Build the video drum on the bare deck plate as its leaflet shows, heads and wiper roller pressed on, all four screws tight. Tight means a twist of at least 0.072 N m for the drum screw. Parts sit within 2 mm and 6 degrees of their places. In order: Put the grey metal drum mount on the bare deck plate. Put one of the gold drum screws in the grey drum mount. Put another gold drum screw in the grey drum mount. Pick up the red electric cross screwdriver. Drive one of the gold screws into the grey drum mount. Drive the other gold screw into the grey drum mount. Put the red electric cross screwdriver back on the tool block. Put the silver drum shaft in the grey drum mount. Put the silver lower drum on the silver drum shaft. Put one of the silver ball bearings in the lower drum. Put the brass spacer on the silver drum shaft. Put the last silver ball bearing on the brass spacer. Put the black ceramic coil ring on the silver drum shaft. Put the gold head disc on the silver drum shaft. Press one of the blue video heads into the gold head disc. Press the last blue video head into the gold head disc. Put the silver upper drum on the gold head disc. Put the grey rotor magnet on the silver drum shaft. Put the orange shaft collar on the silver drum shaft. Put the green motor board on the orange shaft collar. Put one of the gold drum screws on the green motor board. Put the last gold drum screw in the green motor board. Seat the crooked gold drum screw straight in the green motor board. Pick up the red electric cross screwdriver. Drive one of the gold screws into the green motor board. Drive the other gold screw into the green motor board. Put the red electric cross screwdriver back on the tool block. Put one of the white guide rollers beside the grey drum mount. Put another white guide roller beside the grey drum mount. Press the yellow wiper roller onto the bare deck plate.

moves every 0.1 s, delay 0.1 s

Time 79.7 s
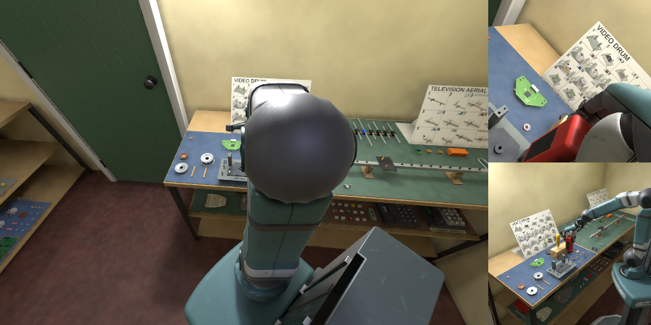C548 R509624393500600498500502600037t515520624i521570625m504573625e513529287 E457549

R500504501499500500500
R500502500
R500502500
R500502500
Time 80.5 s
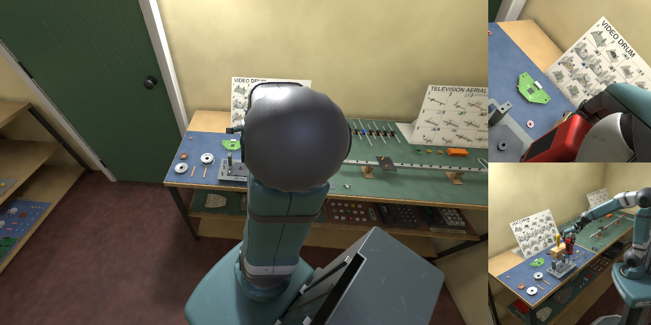C548 R509627393500600498500502600037t515520624i521570625m504573625e513529289 E457549

hold
hold
R501502500500501501500
R501504500500503502500
R501505500500504503500
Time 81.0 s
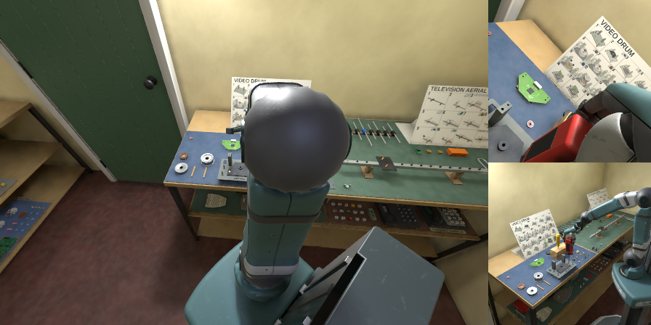C548 R509627393499600498502502600037t515520624i521570625m504573625e513529289 E457549

R501506500500504503500
R501506500499504503500
R501506500499505503500
R501506500500505503500
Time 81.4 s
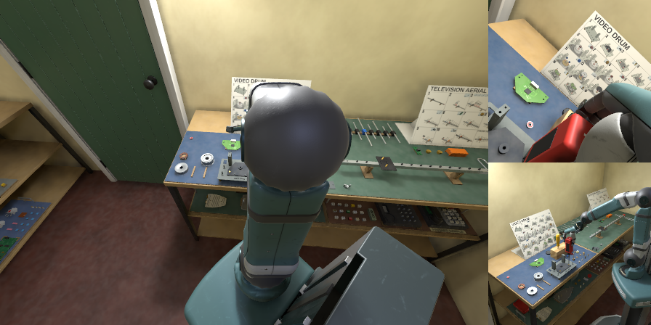C548 R509627393494600498508502600037t515520624i521570625m504573625e513529290 E457549

R501506499500505503500
R500506499500504503500
R500506500500504503500
R500506499500505503500
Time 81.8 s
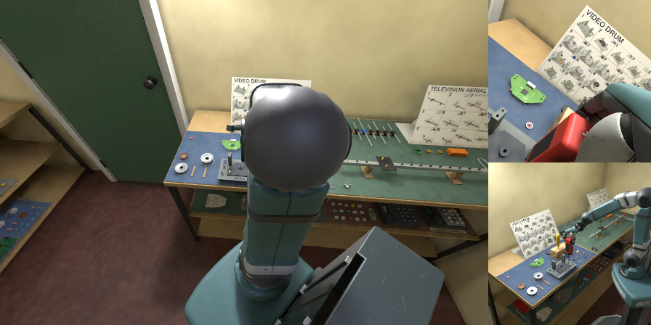C548 R510627393490600499514502599037t515520624i521570625m504573624e513529289 E457549

R500506499500505503500
R500506499500504503500
R500506499500504503500
R500506499500505503500
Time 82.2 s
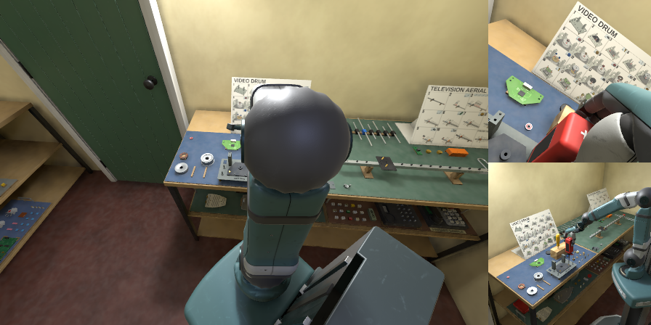C548 R510627393486599501521502598037t515520624i521570625m504572624e513529289 E457549

R499506500500505503500
R499506500500503502500
Rt501528493m501492499
R499506499500501501500
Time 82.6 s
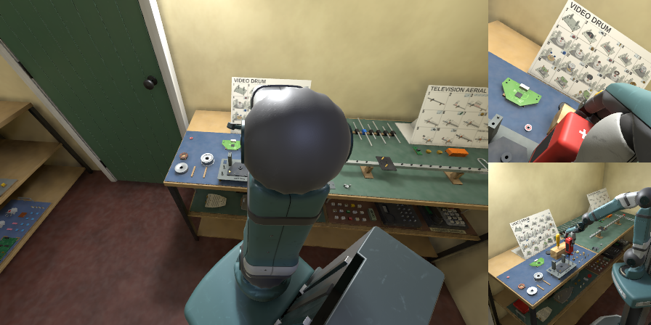C548 R510627393483599502525502597037t515520624i521570625m504572624e513529289 E457549

hold
hold
R498505500
hold
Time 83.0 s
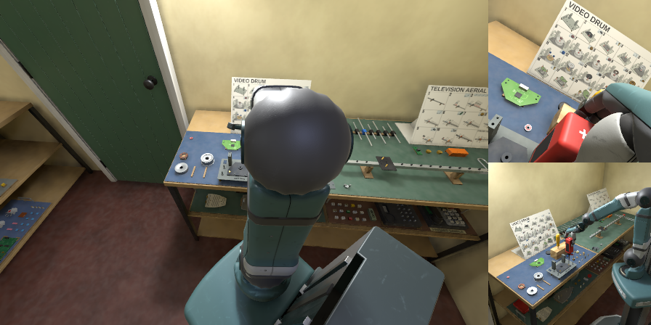C548 R510627393483598502525502597037t515519624i521570625m504573625e513529289 E457549

R498506500
hold
hold
hold
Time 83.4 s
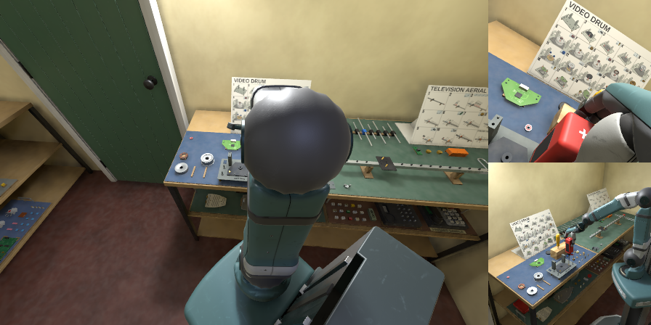C548 R510628393483598502525502597037t515519624i521570625m504573625e513529289 E457549

Rt503528493
R498506500
hold
R499506499
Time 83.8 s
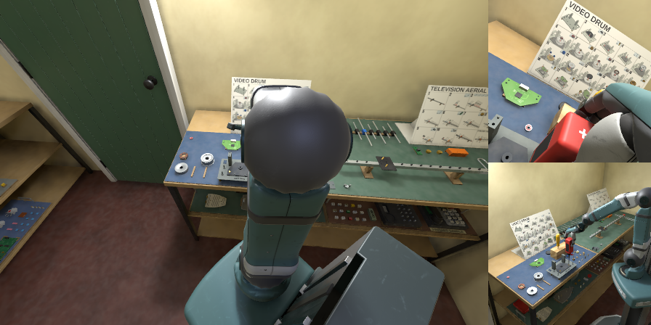C548 R510628393483598502525502597037t515519624i521570625m504573625e513529289 E457549

R499506499
hold
R498506500
hold
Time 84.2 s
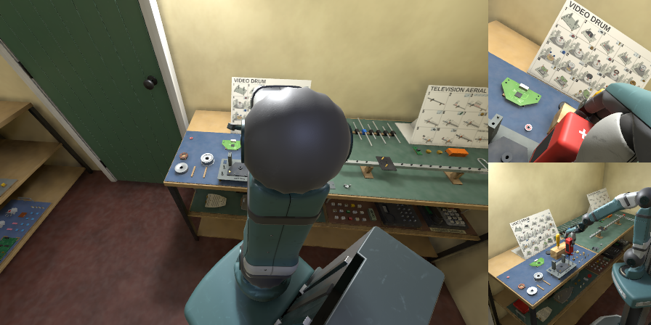C548 R510628393483598502525502597037t514519624i521570625m505573625e513529289 E457549

hold
R499507500t509528492i499483495
R501507500t514528492m499489497
R502506500t519529493m498488497
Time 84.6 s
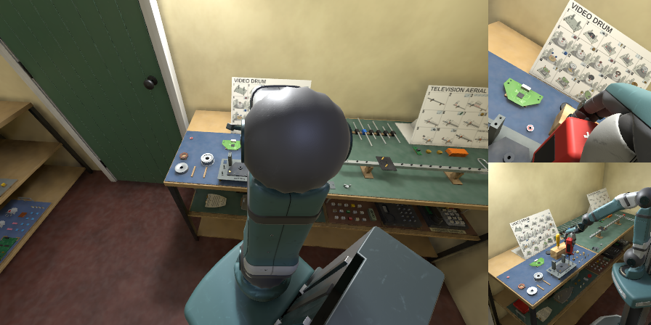C548 R509628393483599502524502597036t502520622i522567625m506575625e513529289 E457549

Rt523529493i498486496
Rt524530493
Rt525530493
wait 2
R503503500499497497500
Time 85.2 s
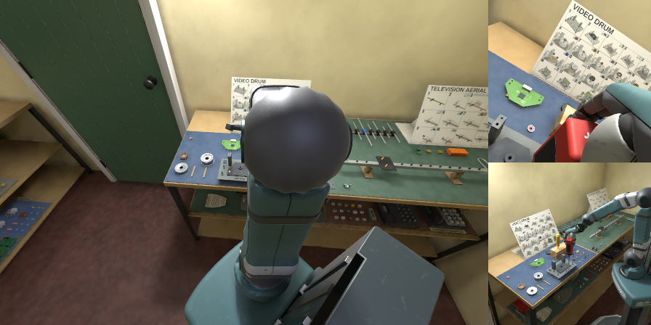C548 R508628393483599502523502597037t503520623i521567625m506575625e513529289 E457549

R503500500498491493500
R503499501498489492500t525530492i499484495m498487497
R503497500499489492500
R503495500500489492500
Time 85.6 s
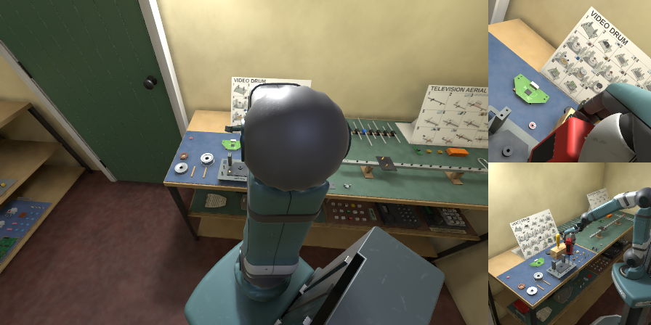C548 R508628393495600497506503600038t510519624i521568625m505574626e513529289 E457549

R503494500500490493500m498489497
R503493500501491493500
R504492500501492494500
R504491500501493494500
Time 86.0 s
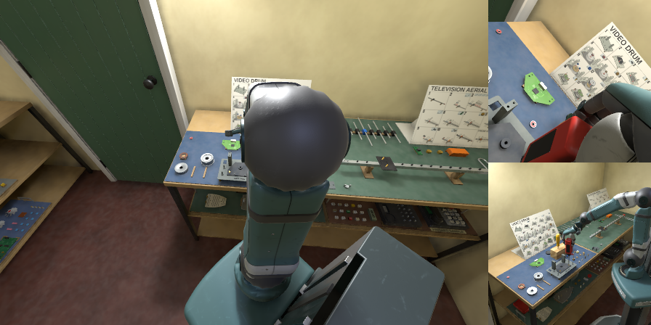C548 R508627393506600498490503599038t517519624i522570626m503573626e513529289 E457549

R504491500501494495500t501529492m502490497
R504491500501497497500
hold
R503498499
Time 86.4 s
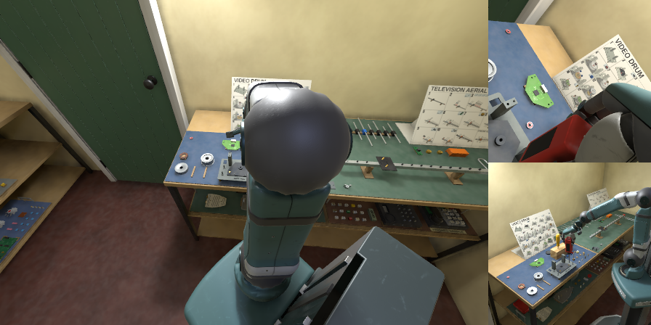C548 R509625393511599500484502599037t517519625i521570626m504572626e513529288 E457549

hold
hold
hold
R501500499
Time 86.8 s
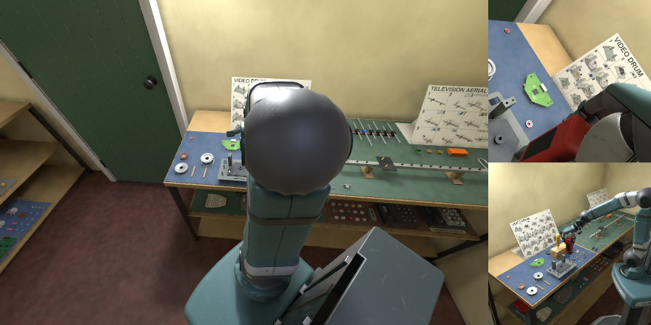C548 R509625393511599499484502599037t517519625i521570626m504572626e513529288 E457549

R501500499
hold
hold
hold
R500497500
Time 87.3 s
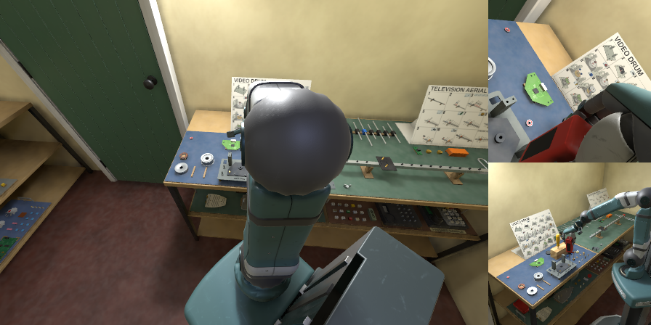C548 R509625393511599499484502599037t517519625i521570626m504572626e513529288 E457549

R500493499t502529492m500492497
R500488499
R499484500
R492483501500499501500
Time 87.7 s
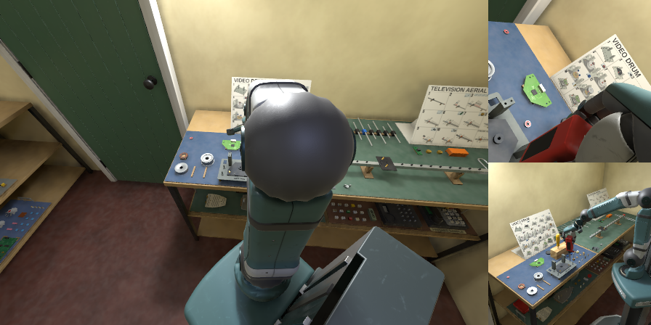C548 R509621393511599499484502599037t517519625i521570626m504572625e513529286 E457549

R482485502500498501500
R470493503499496503500
R462502504499495503500
R462508504500496504500
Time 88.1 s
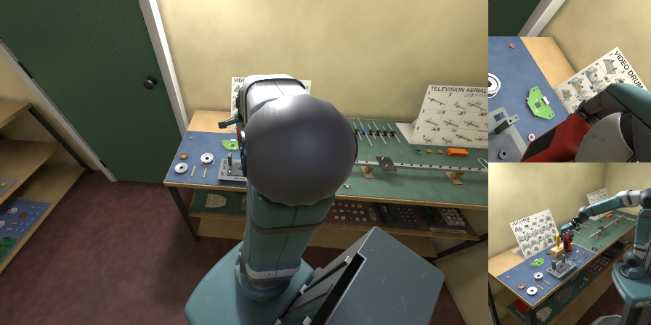C548 R498618394508600499479503598037t517519625i521570626m504572625e513529287 E457549

R466509503500497503500
R475507501500497503500
R483505501
R491502500
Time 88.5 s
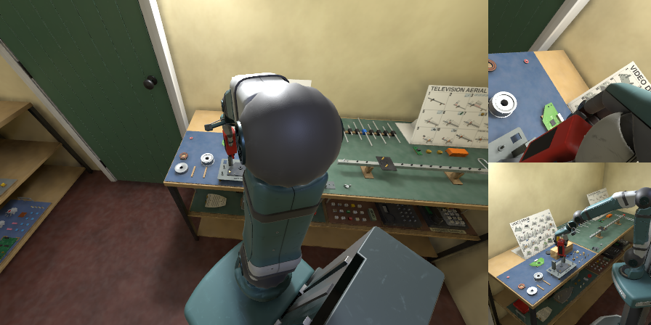C548 R488622395504600499475502597037t517519625i521570626m504572625e512529291 E457549

R496500499
hold
hold
Rt503529492
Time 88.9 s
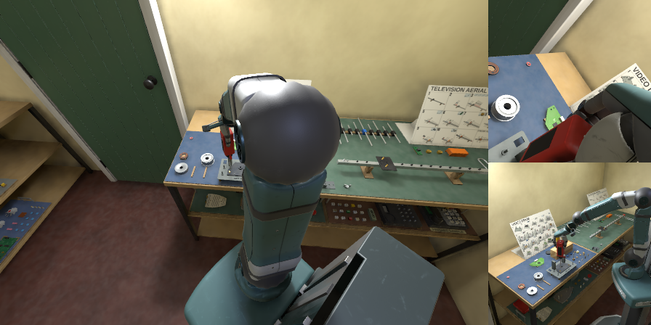C548 R487622395503600499475502597037t517519625i521570626m504572625e512529291 E457549

hold
R499499501
hold
hold
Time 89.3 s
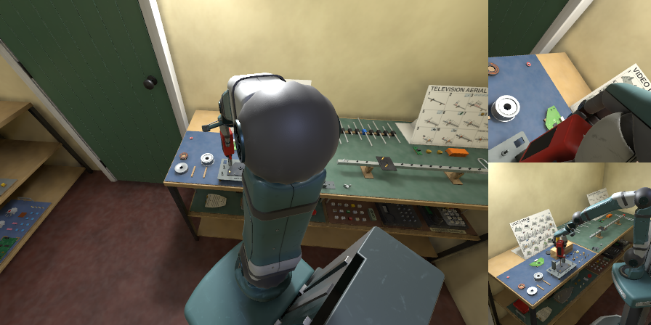C548 R486622395503600499475502597037t518519625i521570626m504572625e512529292 E457549

R500498500
hold
hold
R500502500499501500500
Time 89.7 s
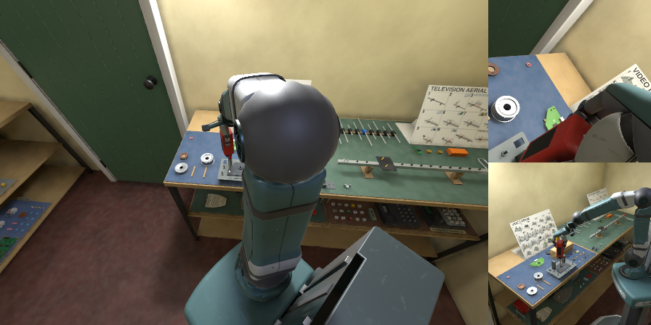C548 R486622395503600499475502597037t518519625i521570626m504572625e512529292 E457549

R500505500499502501500
R501506500
R501505500500502501500
R500504500
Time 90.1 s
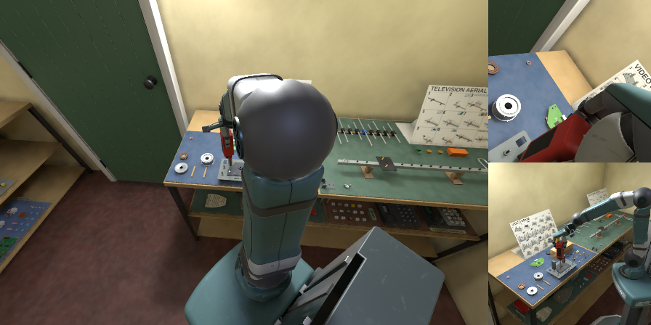C548 R486624396502600498477502597037t518519625i521570626m504572625e512529293 E457549

R500503500
R500502500
R500502500
R500503500
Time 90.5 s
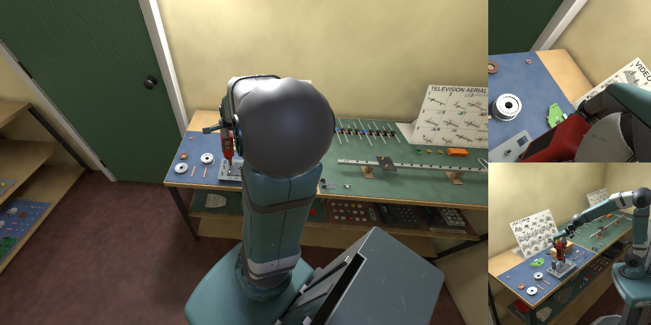C548 R486626396502600498478502597037t518519625i521570626m504572625e512529294 E457549

R500503500
hold
hold
R500502500500501501500
R501504500499503502500
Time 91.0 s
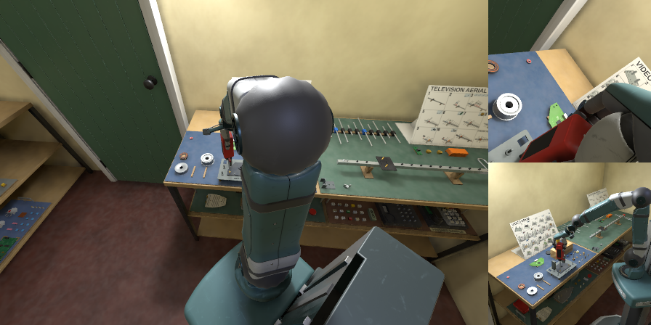C548 R486626396501600498478502598037t519519624i521570626m504572625e511529294 E457549

R501505500499505503500
R501506500499505503500
R501506499499505503500
R501506499499505503500
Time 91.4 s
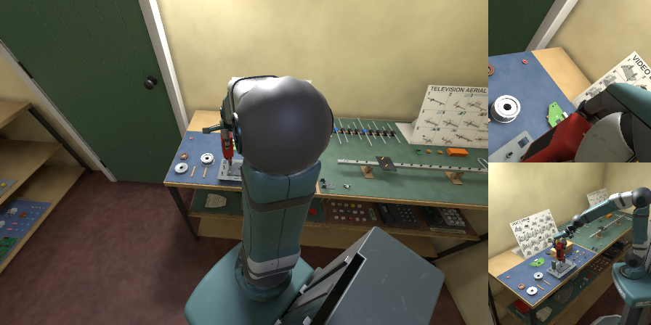C548 R486627396497600498484502599037t519519624i521570626m504572625e511529295 E457549

R501507500499504503500
R501507500499504503500t500528492m500493499
R501507499499505503500
R501506499499505503500
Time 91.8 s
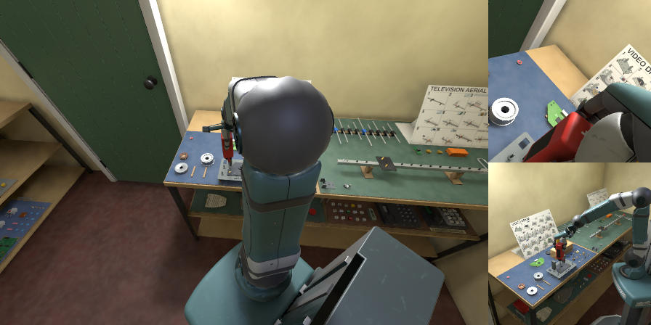C548 R486627396492600498491502600037t518519624i521570626m503572625e512529295 E457549

R500506499499504503500
R500507499499504503500
R500507499499505503500
R500506499499505503500
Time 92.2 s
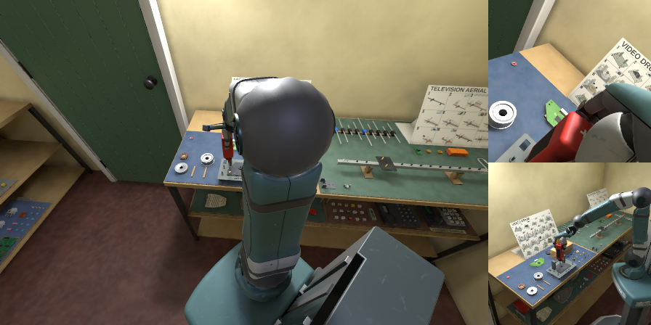C548 R487627396488599498497502600037t518520624i521570626m503572625e512529294 E457549

R500506499499505503500
R500507499500504503500
R499507499500503503500
hold
